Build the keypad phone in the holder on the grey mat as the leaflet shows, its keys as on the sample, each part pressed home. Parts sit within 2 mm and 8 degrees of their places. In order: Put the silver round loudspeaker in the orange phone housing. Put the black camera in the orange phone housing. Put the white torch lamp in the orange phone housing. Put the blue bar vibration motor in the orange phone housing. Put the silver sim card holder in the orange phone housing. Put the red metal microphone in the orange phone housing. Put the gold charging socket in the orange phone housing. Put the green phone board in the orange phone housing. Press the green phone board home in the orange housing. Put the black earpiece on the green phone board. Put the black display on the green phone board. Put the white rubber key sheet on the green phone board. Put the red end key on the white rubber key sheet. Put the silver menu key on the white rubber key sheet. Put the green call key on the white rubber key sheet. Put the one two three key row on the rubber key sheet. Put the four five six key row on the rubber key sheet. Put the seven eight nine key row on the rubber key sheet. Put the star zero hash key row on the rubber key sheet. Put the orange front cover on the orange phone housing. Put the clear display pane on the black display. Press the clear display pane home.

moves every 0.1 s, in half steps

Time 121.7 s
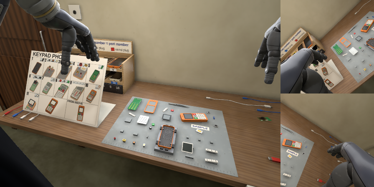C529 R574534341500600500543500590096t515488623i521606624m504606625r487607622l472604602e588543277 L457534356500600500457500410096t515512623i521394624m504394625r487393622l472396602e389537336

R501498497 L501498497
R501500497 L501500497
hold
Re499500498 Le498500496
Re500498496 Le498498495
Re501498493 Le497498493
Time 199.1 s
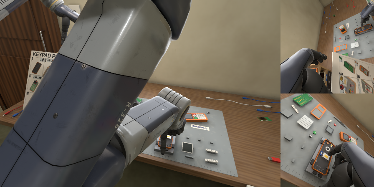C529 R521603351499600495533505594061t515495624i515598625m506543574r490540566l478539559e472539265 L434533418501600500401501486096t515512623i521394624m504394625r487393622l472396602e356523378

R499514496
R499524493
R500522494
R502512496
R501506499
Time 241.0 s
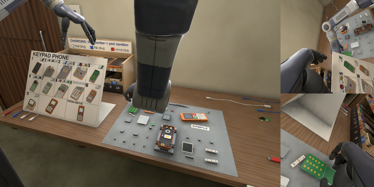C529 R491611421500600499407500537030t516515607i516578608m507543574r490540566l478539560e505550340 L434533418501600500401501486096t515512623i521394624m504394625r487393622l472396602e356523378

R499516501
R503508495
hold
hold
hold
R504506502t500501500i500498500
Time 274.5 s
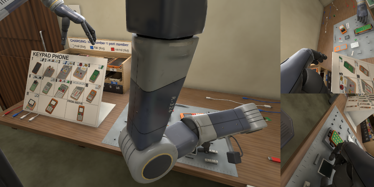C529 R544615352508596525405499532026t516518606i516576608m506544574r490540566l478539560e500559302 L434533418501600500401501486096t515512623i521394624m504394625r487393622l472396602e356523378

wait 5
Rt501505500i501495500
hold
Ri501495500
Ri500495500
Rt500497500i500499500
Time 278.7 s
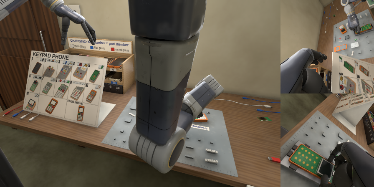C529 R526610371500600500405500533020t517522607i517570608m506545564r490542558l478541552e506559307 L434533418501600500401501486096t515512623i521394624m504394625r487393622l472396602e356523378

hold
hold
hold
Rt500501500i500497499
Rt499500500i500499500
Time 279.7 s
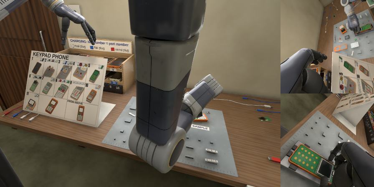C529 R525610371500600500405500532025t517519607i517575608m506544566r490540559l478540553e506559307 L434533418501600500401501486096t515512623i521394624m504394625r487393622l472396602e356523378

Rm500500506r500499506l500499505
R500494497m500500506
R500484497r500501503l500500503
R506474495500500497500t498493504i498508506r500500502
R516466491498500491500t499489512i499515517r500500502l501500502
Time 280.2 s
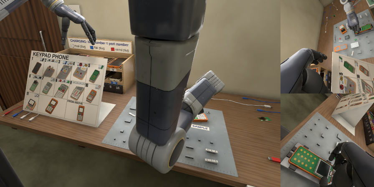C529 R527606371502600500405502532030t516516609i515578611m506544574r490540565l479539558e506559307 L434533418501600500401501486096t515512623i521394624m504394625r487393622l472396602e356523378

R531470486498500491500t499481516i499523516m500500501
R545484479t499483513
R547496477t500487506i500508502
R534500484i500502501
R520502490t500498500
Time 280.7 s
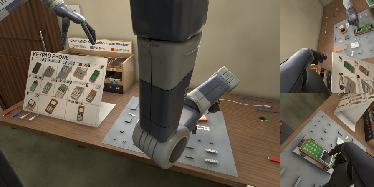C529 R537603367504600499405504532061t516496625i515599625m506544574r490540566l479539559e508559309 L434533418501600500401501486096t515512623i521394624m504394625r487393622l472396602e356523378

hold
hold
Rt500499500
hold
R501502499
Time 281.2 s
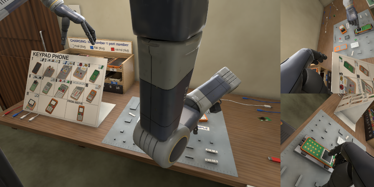C529 R537604366505600499405505532062t515494624i515599626m506544574r490540566l479539559e508559310 L434533418501600500401501486096t515512623i521394624m504394625r487393622l472396602e356523378

R501508499
R503512500
R503512500
R503510500
hold
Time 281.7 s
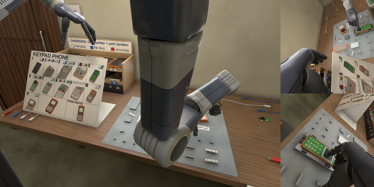C529 R538606367504600499405504532062t515494624i515600626m506544574r490540566l479539559e509559310 L434533418501600500401501486096t515512623i521394624m504394625r487393622l472396602e356523378

R500492497
R500476497499500499500i500499500
R500472497
R500484497
hold
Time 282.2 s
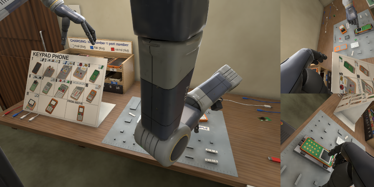C529 R538602367505600498405505532062t515494624i515598626m506544574r490540566l479539559e509559310 L434533418501600500401501486096t515512623i521394624m504394625r487393622l472396602e356523378

hold
hold
R485494510t500508500i500492500
R466490525501500501500t500511497i500488495
R448492538t500511494i500489493
R435498544500498503500t500510488i501489484
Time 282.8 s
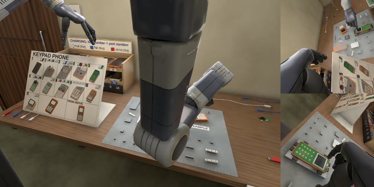C529 R531601372504600499405504532045t515505622i515586622m506544574r490540566l479539559e508559310 L434533418501600500401501486096t515512623i521394624m504394625r487393622l472396602e356523378

R430500548t501511488i501493491
R432502550503500503500t500508499i500494498m500500499r500500499l500500499
R432508550503500503500t500501497i500499496m499500500r499500500l500500501
R430512548503498503500t500502497i500498499l499500500
R432518547503498503500t500510493i501491496m500500498r500500498l500500498
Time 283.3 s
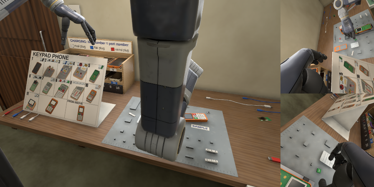C529 R512602386502600499405502530031t516514612i516578611m506544574r490540566l479539560e509559312 L434533418501600500401501486096t515512623i521394624m504394625r487393622l472396602e356523378

R435524544t501518493i502485497m501500497r500500497
R454530533503500503500t499498500i499502500m501500500r500500501l501500500
R473534518t500493499i499508498m500500502r500500502
R490528506501498501500
R500518500l500500501
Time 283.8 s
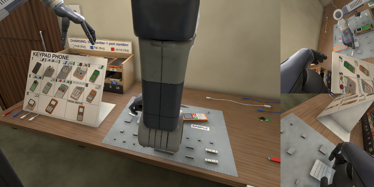C529 R500610394500600499404501529028t516517608i516577609m506544574r490540566l479539559e509558316 L434533418501600500401501486096t515512623i521394624m504394625r487393622l472396602e356523378

R503508497t500498499i500501499
hold
hold
hold
R502510496
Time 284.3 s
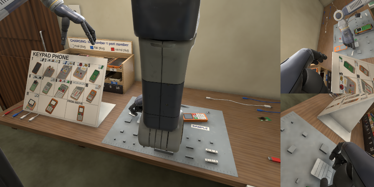C529 R501612394500600500404500529030t516516607i516578608m506544574r490540566l479539560e509558316 L434533418501600500401501486096t515512623i521394624m504394625r487393622l472396602e356523378

R503520495
R503518495
R503510497
hold
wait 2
Rt501504499i501495500
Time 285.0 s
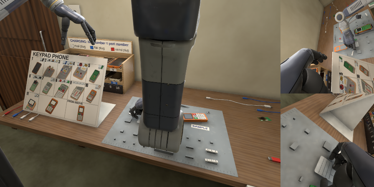C529 R501615393500600500404500529030t516516607i516578608m506544574r490540566l479539560e509558316 L434533418501600500401501486096t515512623i521394624m504394625r487393622l472396602e356523378

hold
Rt501505499i501495500
Rt500504500i500495500
Ri500495500
Rt499501500i500498499m500500499
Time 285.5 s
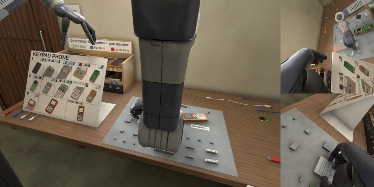C529 R501615393500600500404500529024t517519607i516573608m506544574r490540566l479539560e509558316 L434533418501600500401501486096t515512623i521394624m504394625r487393622l472396602e356523378

Rt500503499i501496498m500500497r500500497l501500497
hold
Rt501504499i501495499m500500497r500500497
Rt500503499m500500497r500500497l501500497
Rt500502500i500498501m500500503r500500503l500500503
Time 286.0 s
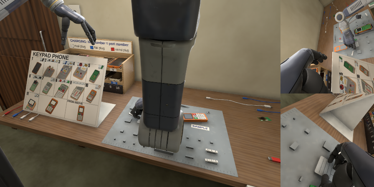C529 R501615393500600500404500529017t517524606i518567606m506544570r490540562l479539556e509558316 L434533418501600500401501486096t515512623i521394624m504394625r487393622l472396602e356523378

Rt500503501i500497502
Rt501503501i500497502
Rt501504500i500496500
Rt501504500i501495500
R500502497t500504500i500495500
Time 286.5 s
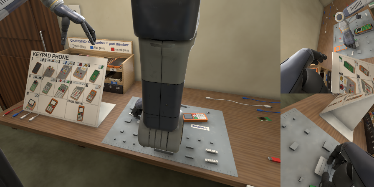C529 R501615393500600500404500529010t517529606i518562608m506544574r490540566l479539560e509558316 L434533418501600500401501486096t515512623i521394624m504394625r487393622l472396602e356523378

Rt500503500i500495500
Rt500503500i500495500
Rt500499500i500503500
Rt499489500i498517500
Rt497485501i497525499
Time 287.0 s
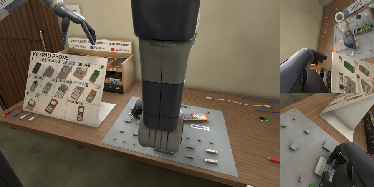C529 R501615393500600500404500529015t517526606i517568607m506544574r490540566l479539560e509558316 L434533418501600500401501486096t515512623i521394624m504394625r487393622l472396602e356523378

Rt498486501i497524498
Rt497489500i498515498
Rt500496500i500499500
Rt501500500i501493502
hold
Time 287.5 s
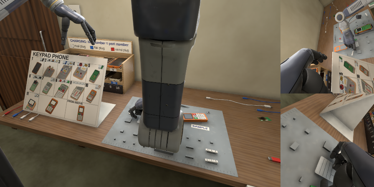C529 R501616393500600500404500529032t515515607i516580607m506544574r490540566l479539560e509558316 L434533418501600500401501486096t515512623i521394624m504394625r487393622l472396602e356523378

hold
R501486499
R501476499
R501482499
hold
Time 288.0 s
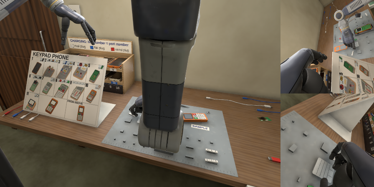C529 R501612393500600500404500529031t516516607i516579608m506544574r490540566l479539560e509558316 L434533418501600500401501486096t515512623i521394624m504394625r487393622l472396602e356523378

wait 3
R500498497
hold
hold
R499508499500498500500
R499518499500494500500
R500516500
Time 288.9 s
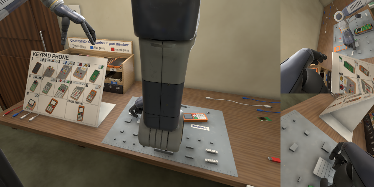C529 R501614393500600499404500527031t516516607i516579608m506544574r490540566l479539560e509558316 L434533418501600500401501486096t515512623i521394624m504394625r487393622l472396602e356523378

R500510500
hold
hold
hold
Rt500504499i500495500
hold
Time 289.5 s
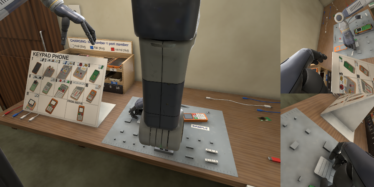C529 R501616394500600500404500527030t516516607i516578608m506544574r490540566l479539560e509558317 L434533418501600500401501486096t515512623i521394624m504394625r487393622l472396602e356523378

Rt500505499i500495500
Rt501504500i501495500
Ri501495500
Rt500500499i500498499
Rt500503499i501496498m500500497r500501498l500500498
Rr500500497
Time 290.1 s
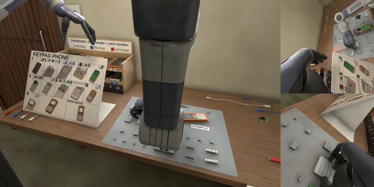C529 R501616394500600500404500527024t516519606i517573608m506544574r490540566l479539559e509558317 L434533418501600500401501486096t515512623i521394624m504394625r487393622l472396602e356523378

Rt500504499m500500497l501500497
Rm500500497r500500497
Ri500495499m500500497r500500497l501501497
Rm500500497
Rm500500497r500500497l500500498
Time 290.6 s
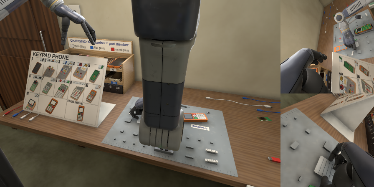C529 R501616394500600500404500527024t517520607i517573608m506544569r490540561l479540555e509558317 L434533418501600500401501486096t515512623i521394624m504394625r487393622l472396602e356523378

R501496499m500500497l500500498
R503488497
R506478492m500501498r500501498l500501498
R510470484
R516466470500502500500
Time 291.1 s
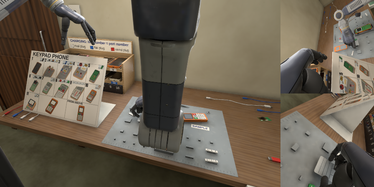C529 R502611392500600500404500527025t517520607i516573608m506545565r490541558l479540553e509558315 L434533418501600499401501486096t515512623i521394624m504394625r487393622l472396602e356523378

R524468455i501495498r499501499l500501500
R532472442500502500500
R538478434500502500500
R541484429500504500500
R543490428
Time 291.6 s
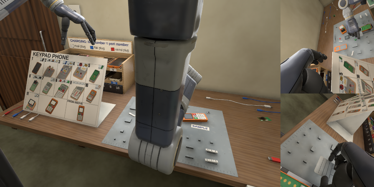C529 R511604377500600501404500530025t517520607i517573608m506545565r490542557l478541552e505559304 L434533418501600500401501486096t515512623i521394624m504394625r487393622l472396602e356523378

R540498430499502501500
R537508436499502501500
R533514444
R527518455499502499500
R518520468
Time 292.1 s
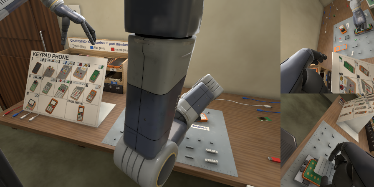C529 R520607361500600500405500531025t517520607i517573608m506545565r490542557l478541552e500559297 L434533418501600500401501486096t515512623i521394624m504394625r487393622l472396602e356523378

R510518481
R503512492
hold
hold
hold
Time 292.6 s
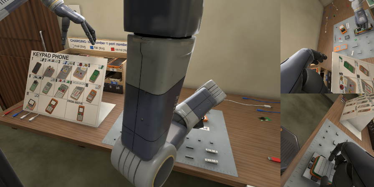C529 R522609358500600500405500532025t517520607i517573608m506545565r490542557l478541552e499559297 L434533418501600500401501486096t515512623i521394624m504394625r487393622l472396602e356523378

R501506499500502500500
R501510499500504500500
R499508499
hold
hold
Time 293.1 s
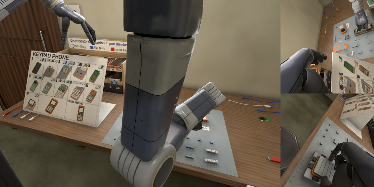C529 R522611358500600500406500533025t517520607i517573608m506545565r490542557l478541552e499559296 L434533418501600500401501486096t515512623i521394624m504394625r487393622l472396602e356523378

hold
Rt499502499i500498499
Rt501500500i500499500
Rt498498500i500502500
Rt498497501i500503500
Rt500498501
Rt501499500i500502500m500499502r500500502l500500502
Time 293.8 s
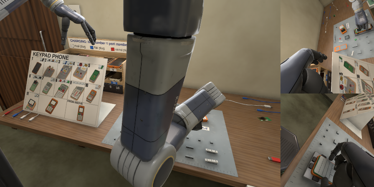C529 R521611358500600500406500533028t515517607i517576608m506545565r490542557l478541552e499559296 L434533418501600500401501486096t515512623i521394624m504394625r487393622l472396602e356523378

R501494499m500499505r501498503
R501484499m500499506r501497503l501497503
R507472496500500497500t499494506i499507508m500500506r500498503l501498503
R516464491499500493500t499490513i498515517m500500504l500500503
R531468483496500493500t497480516i499521515m500500503r500501505l500500503
